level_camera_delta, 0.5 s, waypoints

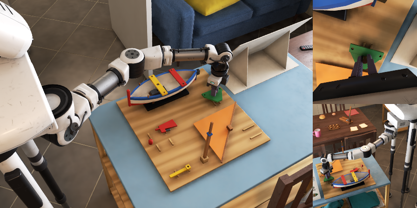R 255 1008 944, 0 100 0, 53 0 85, 14. Base. Camera 1073, 0 76 66, 100 1 0

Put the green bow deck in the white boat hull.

R431413494500538500493 B500500500
